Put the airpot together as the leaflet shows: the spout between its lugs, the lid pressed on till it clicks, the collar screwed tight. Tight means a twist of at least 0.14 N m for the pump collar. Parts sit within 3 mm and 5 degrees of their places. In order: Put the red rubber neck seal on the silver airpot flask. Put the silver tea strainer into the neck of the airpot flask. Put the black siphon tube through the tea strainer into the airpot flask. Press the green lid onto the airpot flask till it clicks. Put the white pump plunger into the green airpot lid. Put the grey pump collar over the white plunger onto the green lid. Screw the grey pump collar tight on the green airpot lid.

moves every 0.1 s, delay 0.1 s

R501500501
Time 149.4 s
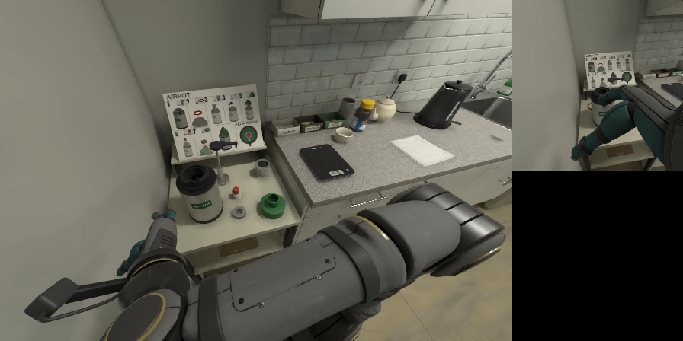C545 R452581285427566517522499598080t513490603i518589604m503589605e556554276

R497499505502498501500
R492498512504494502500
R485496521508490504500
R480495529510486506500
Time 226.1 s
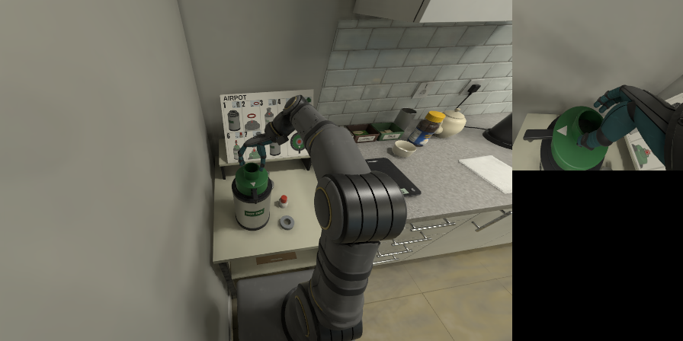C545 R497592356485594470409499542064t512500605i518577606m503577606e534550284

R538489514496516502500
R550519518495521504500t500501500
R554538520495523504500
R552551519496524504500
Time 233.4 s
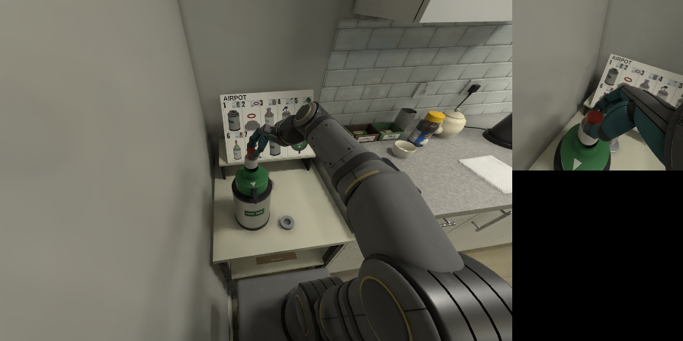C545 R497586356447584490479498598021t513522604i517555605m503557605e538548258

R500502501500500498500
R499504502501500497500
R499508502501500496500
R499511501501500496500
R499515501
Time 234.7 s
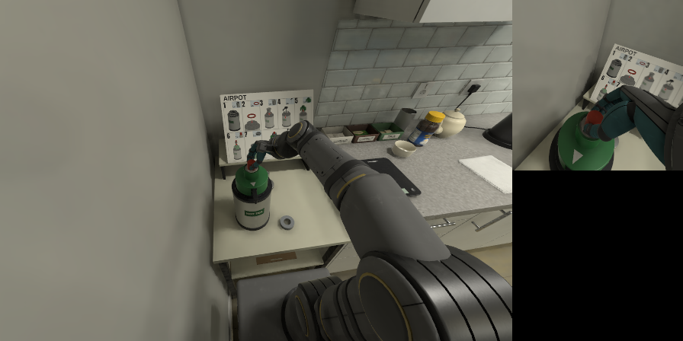C545 R497598356451587491479498598021t513522604i517555605m503557605e538548258

hold
Rt499508498
hold
Rt499506499i500496500
R501501501t500502500i500499500m500499500
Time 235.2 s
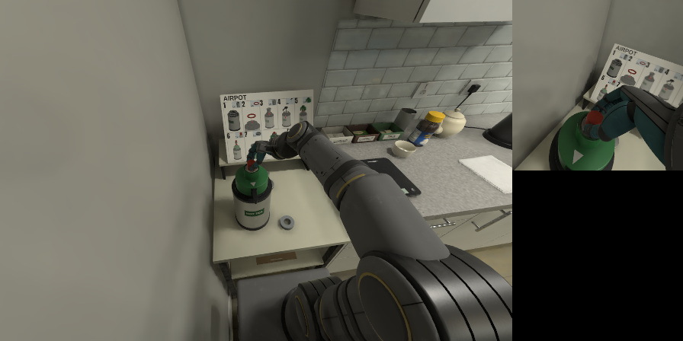C545 R496598356451587491479498598021t512522604i517555605m503557605e538548258

Rt501500500i500501500m500501500
R501499501t501499500i500502500
R501495501t501498500i500502500m500502500
R501482501t500498500i500503500m500503500
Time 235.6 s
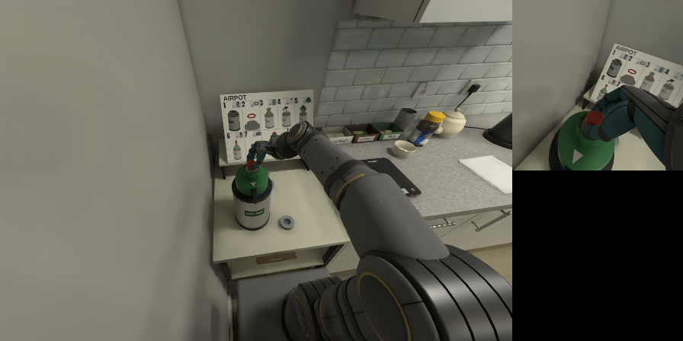C545 R497597356451587491479498598026t513520605i518558605m503559605e538548259

R503467500t500495500i500506500m500506500
R512454497500499499500t500489500i500511500m500511500
R524451493500498498500t500485500i500515500m500515500
R540468489501492495500t500482500i500518500m500517500
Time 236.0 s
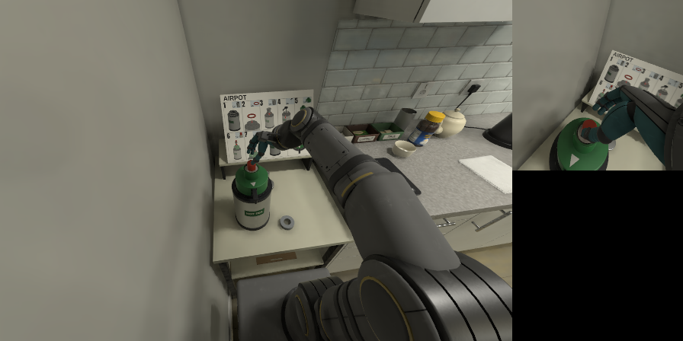C545 R501584355452587491477498597052t513507605i518572605m503573605e538548257

R552493486502485492500t500486500i500514500m500513500
R557518485503480489500
R556535485504478488500
R548549486505477488500
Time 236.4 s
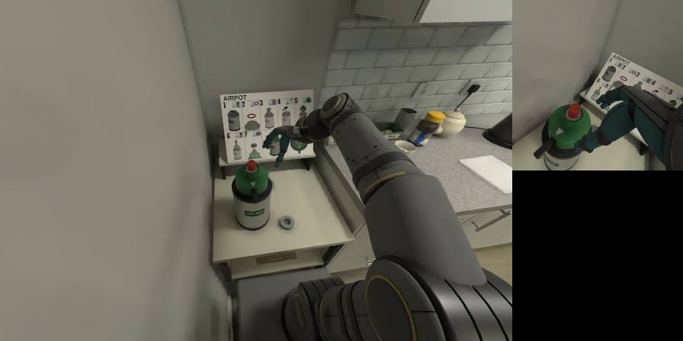C545 R516587351463592486461498592073t513496605i518582605m503582605e540548256

R540557488505477488500
R531564491506477488500
R525568493507477488500
R519571494508477488500
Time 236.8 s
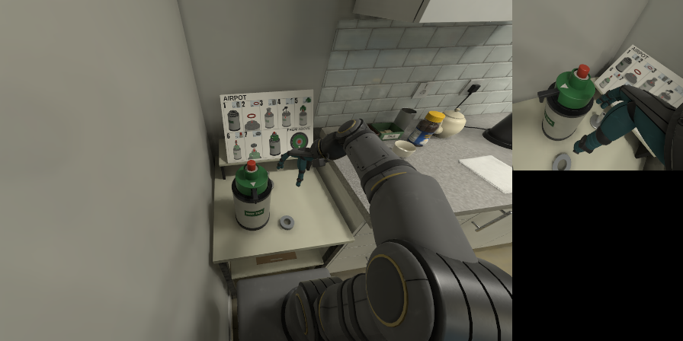C545 R529609347480597486436498577074t513496605i518583605m503583605e540548260

R514573495509477489500
R510574496509477490500
R507574497510477491500
R505572498510478491500
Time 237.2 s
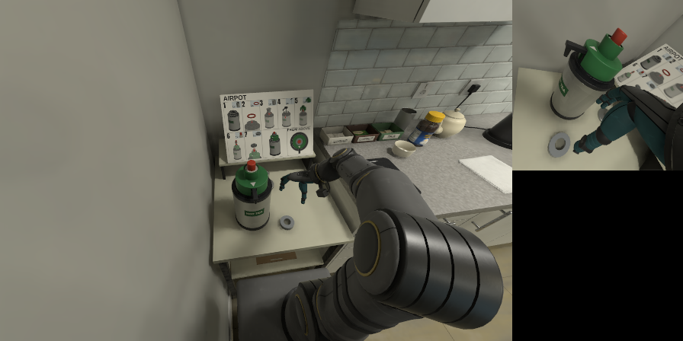C545 R532630346492599491421499561074t513496605i518583605m503583605e539548270

R503570498510480492500
R502564498507486494500
R501556499
R501544499
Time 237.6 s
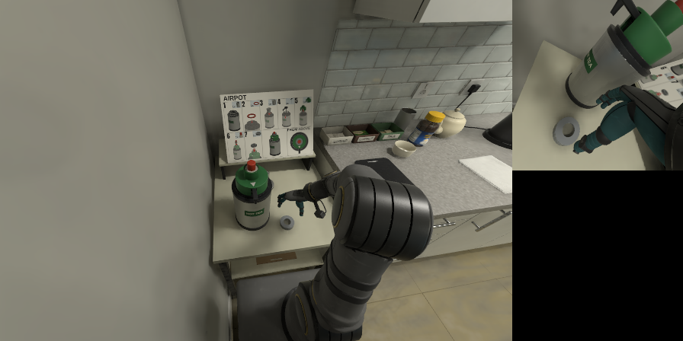C545 R533651346500600499411500546074t513496605i518583605m503583605e537550284

R500533500
R500521500
hold
hold
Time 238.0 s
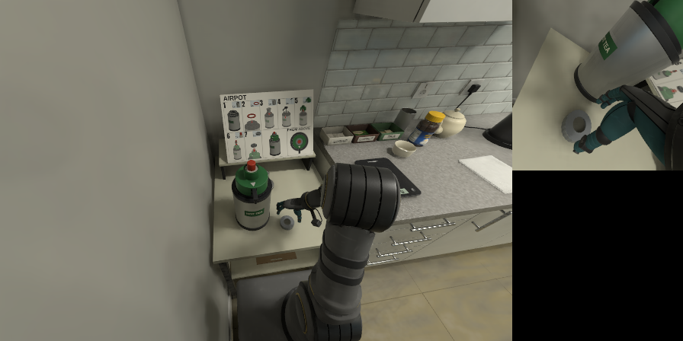C545 R533660345500600500411501545074t513496605i518583605m503583605e537553291

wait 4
R500499500
hold
hold
hold
R500509500
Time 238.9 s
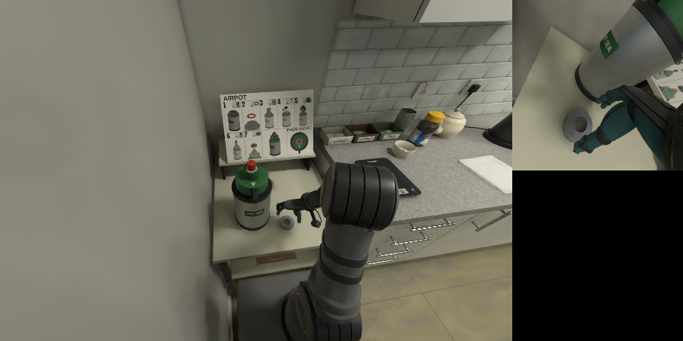C545 R533660345500600500411501545074t513496605i518583605m503583605e537553291

R499517500
R499525500
R500526500
R500524500
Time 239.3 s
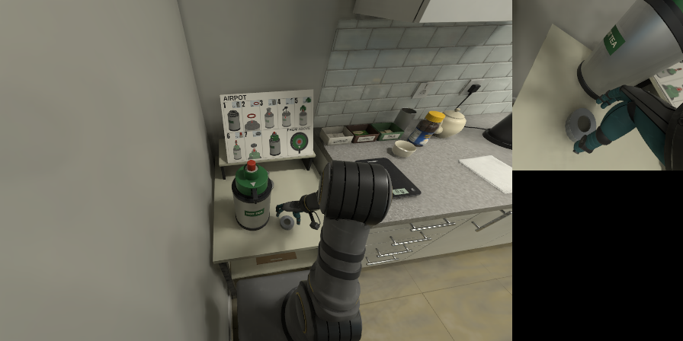C545 R533666345500600500411500545074t513496605i518583605m503583605e537555296

R501519500
R500512500
R500506500
hold
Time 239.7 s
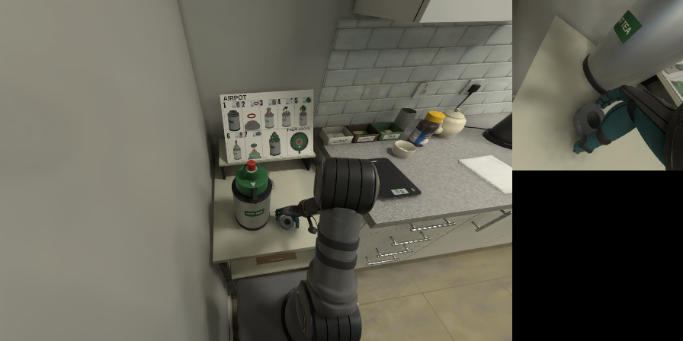C545 R533671345500600500411501545074t513496605i518583605m503583605e537558300

hold
hold
Rt500502500i500498500m500497500
Rt500508500i500492500m500491500
Rt500511500i500489500m500488500
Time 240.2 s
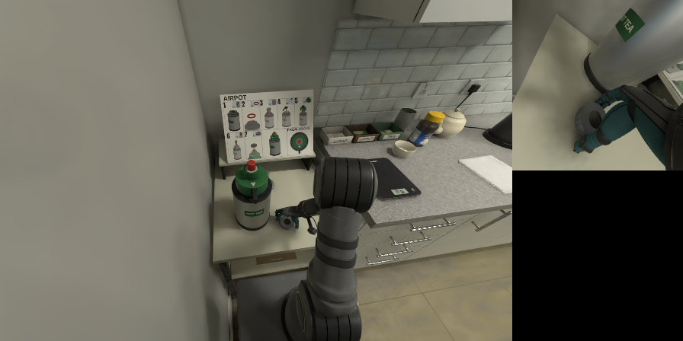C545 R533671345500600500411501545067t513499605i518579606m503579605e537558301

Rt500510500i500489500m500489500
Rt500503500i500496500m500495500
Rt500499500i500501500m501500500
Rt500506500i500498500m500499500
Rt500512500i500494500m500497500
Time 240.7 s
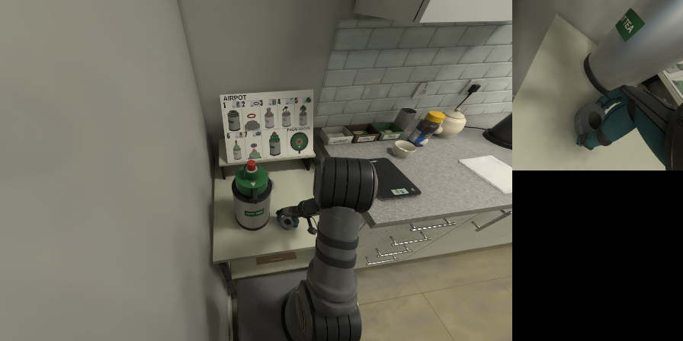C545 R533671345500600500411501545053t513506605i518571606m503572605e537558301

Rt500515499i500491499m500495499
Rt500513499
Rt500513499i500491499m500493499
Rm500494499
Rt501514499
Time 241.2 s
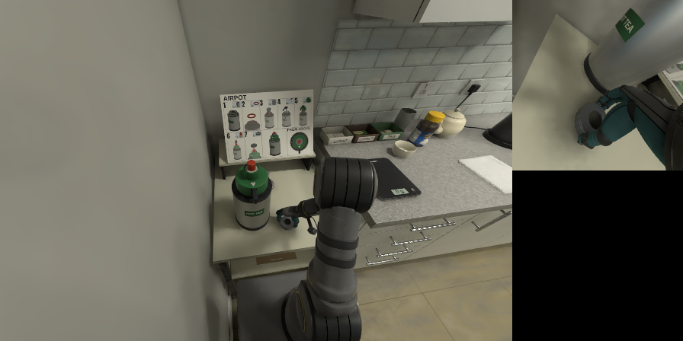C545 R533671345500600500411501545051t513506605i518570605m503571605e537558301

Ri499492500
hold
R501498500
R501487500
R500474500
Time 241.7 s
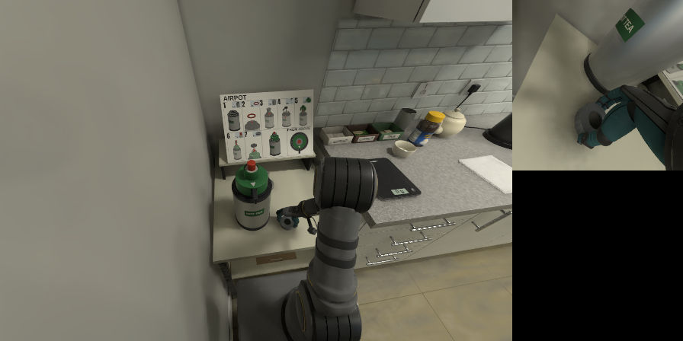C545 R533671345500600500411501545051t513506605i518570605m503571605e537557300

R500457500
R500443501500499500500
R500433501500494501500
R500428501500488501500
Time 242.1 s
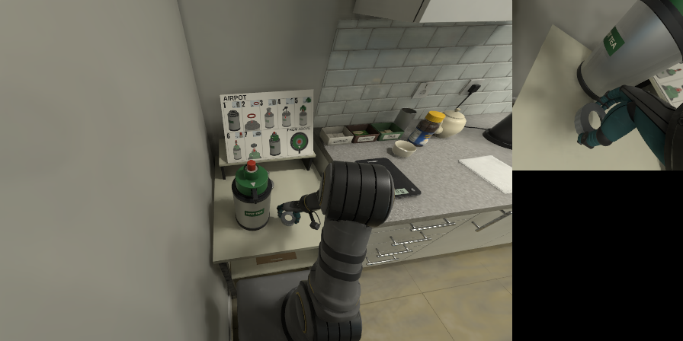C545 R533657345500600500411500545051t513506605i518570605m503571605e537551287

R499426501500484500500
R498426501499482500500
R497425501499481499500
R495425501499481500500
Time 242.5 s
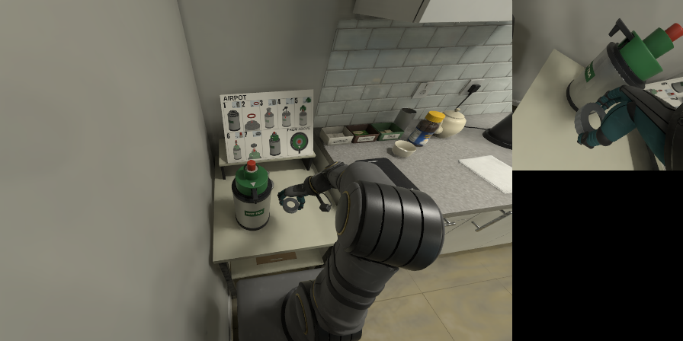C545 R532634346500600501404500529051t513506605i518570605m503571605e538548275

R492425502499481500500
R489426503499480500500
R484427505499480500500
R479429507500480500500
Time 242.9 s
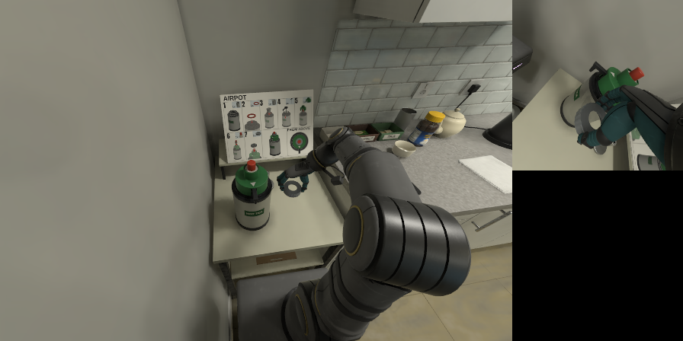C545 R530610346500600500400500509051t513507605i518570605m503571605e538548273

R469434509500480500500t499514499
R459442512500480501500
R447458515499480501500
R440474518499481501500
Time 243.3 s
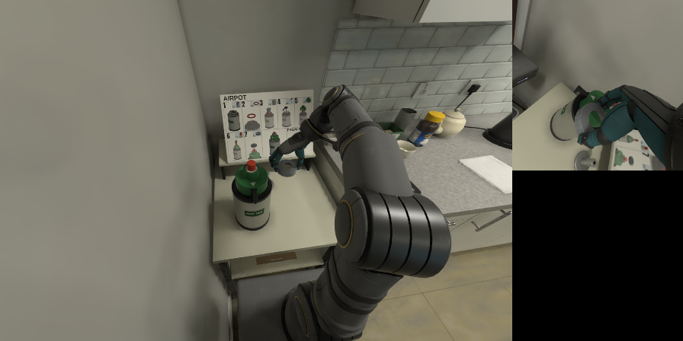C545 R520589349501600501401501488051t513507605i518570605m503571605e536549279

R440490518499484501500
R445500516500488501500
R459509511500493501500
R473513507
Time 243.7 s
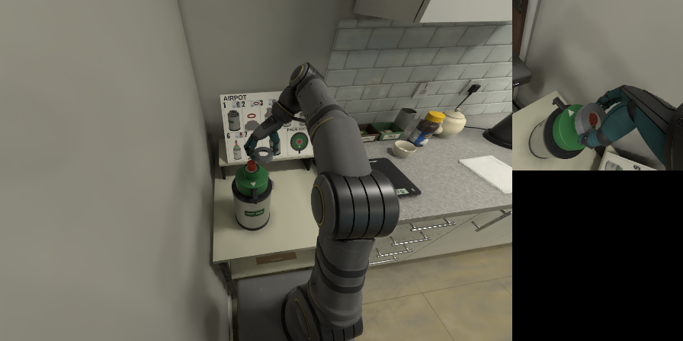C545 R500586354501600500404501470051t513507605i518570605m503571605e531552289

R486511504
hold
hold
hold
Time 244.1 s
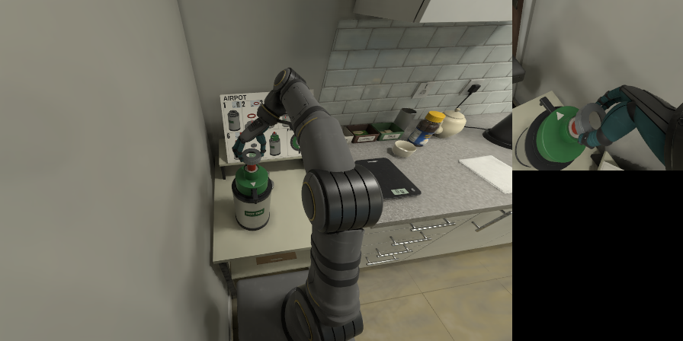C545 R497589355500600500405500469051t513507605i518570605m503571605e530553290

hold
R501503500
R501505500
R501508500
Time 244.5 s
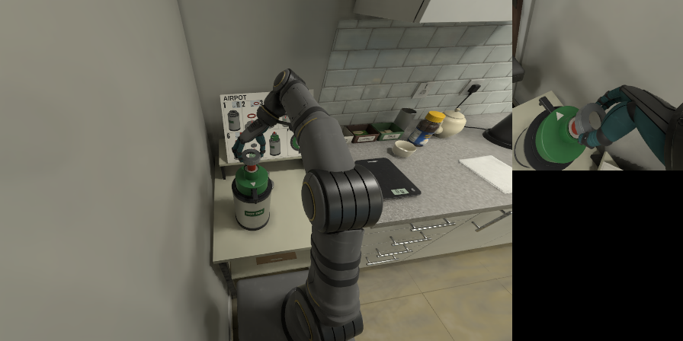C545 R497590355500600500405500470051t513507605i518570605m503571605e530552290

R501510500
R501514500
R501518500
R501520500
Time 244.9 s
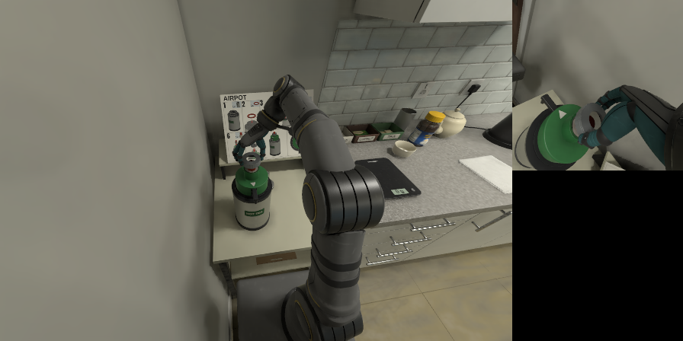C545 R497594355500600500405500470051t513507605i518570605m503571605e530552289

R501520500
R501517500
R501513500500501500500
R501508501500509500500
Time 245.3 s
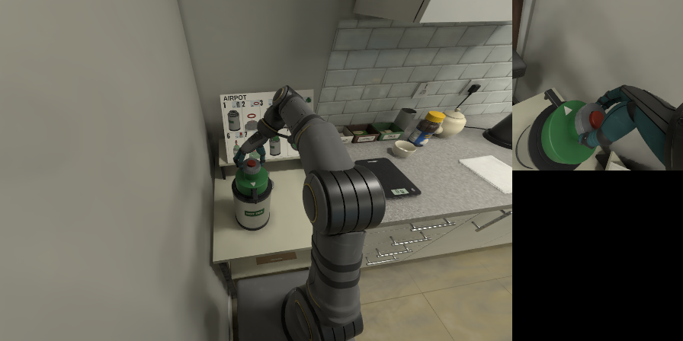C545 R497600355500600500405500470051t513507605i518570605m503571605e530552289

R500504500500520500500
R500502501500537500500t501514499
R500502501500551500500
R500502501500561500500
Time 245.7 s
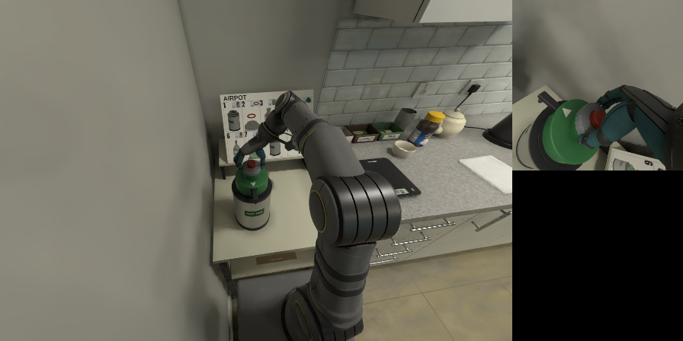C545 R496600355500600500400500509051t513507605i518570605m503571605e533550281

R500502501500565500500
R500502501500567500500
R500502501501567500500
R500502502501567500500
